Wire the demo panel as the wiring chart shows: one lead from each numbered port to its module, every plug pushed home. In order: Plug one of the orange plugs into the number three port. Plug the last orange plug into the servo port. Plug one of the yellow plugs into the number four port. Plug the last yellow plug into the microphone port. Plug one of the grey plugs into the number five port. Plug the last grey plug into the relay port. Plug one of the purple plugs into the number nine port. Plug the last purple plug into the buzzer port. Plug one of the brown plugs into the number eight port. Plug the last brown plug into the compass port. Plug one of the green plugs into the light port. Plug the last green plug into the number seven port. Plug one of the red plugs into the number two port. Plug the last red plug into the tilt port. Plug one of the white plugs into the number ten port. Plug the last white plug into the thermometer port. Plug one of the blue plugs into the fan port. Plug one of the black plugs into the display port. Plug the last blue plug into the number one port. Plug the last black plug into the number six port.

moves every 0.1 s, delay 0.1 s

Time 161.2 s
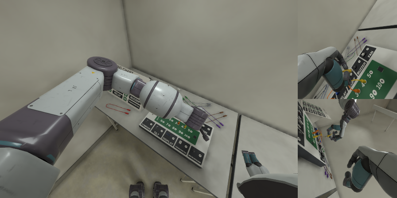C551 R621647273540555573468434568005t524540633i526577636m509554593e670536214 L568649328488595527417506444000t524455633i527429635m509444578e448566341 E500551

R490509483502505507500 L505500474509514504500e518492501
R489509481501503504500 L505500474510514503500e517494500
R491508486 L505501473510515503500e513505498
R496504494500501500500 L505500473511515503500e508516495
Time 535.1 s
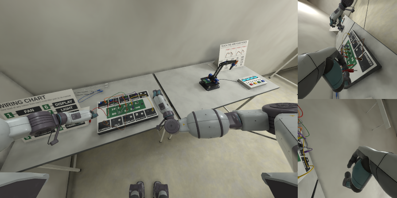C551 R516632369513536593443426536006t524539633i526577635m509554593e632588297 L401650334485587547410507458000t524456633i527430636m509444578e325540225 E500551

R496500500499495500500 L514499504506493502500
R496500500499495500500 L514499504506493502500i501506497
R495500500499494499500 L516497505507492502500
R494501499499492499500 L522498505509489503500
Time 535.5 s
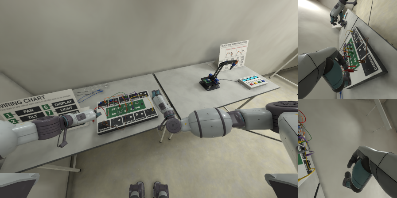C551 R514632368506536593440427533006t524539633i526577635m509554593e633585297 L406648335479583551414509450000t524456633i527430636m509444578e325543227 E500551

R493501499499490499500 L528499506510486504500t501493497
R492500499499489500500 L531499507511485505500i501508496
R492501499498489500500e506487500 L532501508510485505500t501491496
R492501499498489500500e505487501 L533502507510485505500t501490496i502509495e516542555
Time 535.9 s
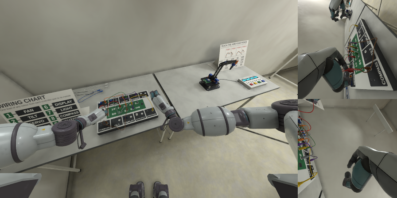C551 R510632367494537593435428525006t524539633i526577635m509554593e636582296 L416648338464574557425513436000t524456633i527431636m509444578e326552239 E500551

R492500500499489501500e505488500 L534503508509485506500t501489495i502510494
R492501499498489501500e505491499 L536505508508485507500t502489495i502511494
R492500499498489501500e504491500 L537512508507485507500
R492501499498489502500e503492501 L535522507506486507500
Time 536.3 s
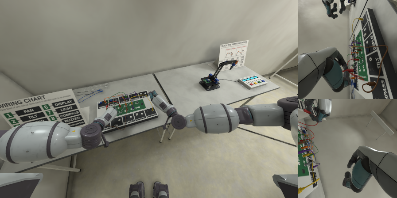C551 R507633367481539590432428517006t524539633i526577635m509554593e638578296 L430648341448565556439517423000t524455633i527431635m509444578e335570262 E500551

R492500500499489503500 L527529505505489506500
R491500500499489503500 L515530501503494504500
R491500498499489502500 L504525499
R491500498499490502500 L499514499
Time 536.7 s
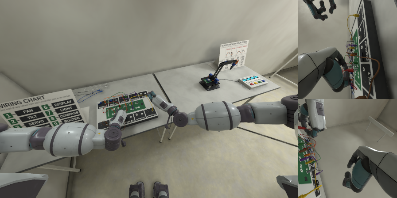C551 R502633366466540585433426508006t524539633i526577635m509554593e638575296 L438659342438558552448519417000t524455633i527431635m509444578e349590277 E500551

R490500498499490503500 Lt501492496i501508496
R490501499499490504500 L500502500t501495498i501505498
R491501499499490504500e495495508
R490501499499490505500
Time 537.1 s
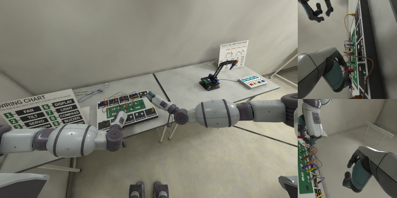C551 R498633365453539579436424499006t524539633i526577635m509554593e638574298 L438661342438558552448519417000t524456633i527430636m509444578e351592277 E500551

R489501499499490505500
R488501498499490505500
R487500498499490505500
R486501498499490505500
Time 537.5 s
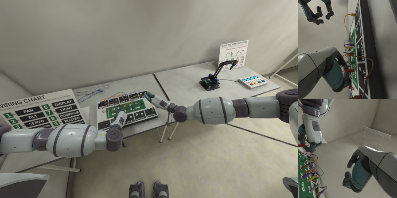C551 R493633364440536571442419491006t524539633i526577635m509554593e635573301 L438661342438558552448519417000t524456634i527430636m509444578e351592277 E500551

R483502497499492505500
R478502496499495504500
R478502496499497502500e485506512
R486501498
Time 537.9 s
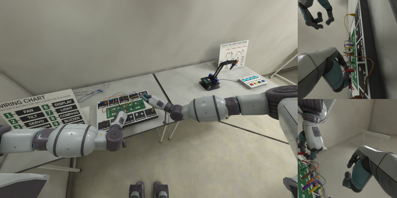C551 R485634362431533564448416487006t524539633i526577635m509554593e630574306 L438661342438558552448519417000t524456634i527430636m509444578e351592277 E500551

R495500499
hold
hold
hold
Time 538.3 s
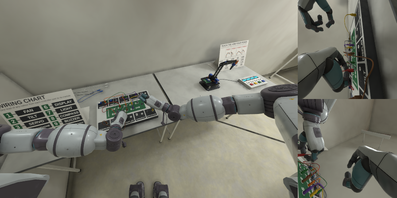C551 R483634361430533563448416487006t524539633i526577635m509554593e627575308 L438661342438558552448519417000t524456634i527430636m509444578e351592277 E500551

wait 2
L499501501503500498500
L499502502506500496500
L498503502508500496500
L498503502508500496500
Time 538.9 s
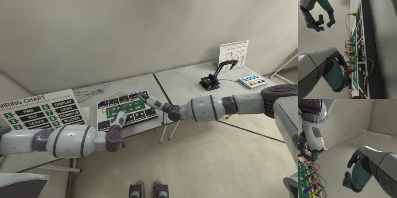C551 R483634361430533563448416487006t524539633i526577635m509554593e627575308 L438661343439558555448523418000t524456634i527430636m509444578e350592276 E500551

L497503502508500496500
L498503503507501496500
L499502502505501497500
L499501501
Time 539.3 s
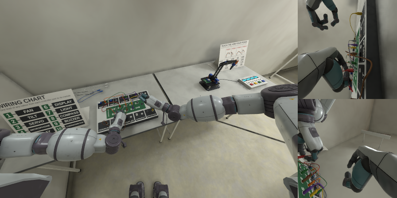C551 R483634361430534563448416487006t524539633i526577635m509554593e627575308 L437662344443555561450535421000t524456634i527430636m509444578e350594274 E500551

hold
hold
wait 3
L498502500503499498500
L497504500505499497500e501502499
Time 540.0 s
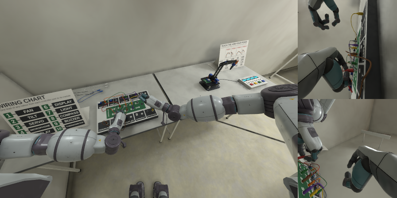C551 R483634361430533563448416487006t524539633i526577635m509554593e627575308 L437662345443554562450537422000t524456634i527430636m509444578e350594273 E500551

L498505499504500497500t501494497i501506497
L500503500
L501504500
L502503499
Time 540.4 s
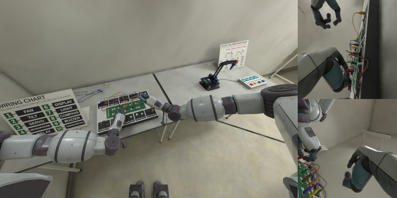C551 R483634362430533563448416487006t524539633i526577635m509554593e627575309 L436664345445553564452543423000t524456633i527430636m509444578e350595273 E500551

L505502497
L508501495
L508502495500500500500i501507496
L506503496t502493497i502508496
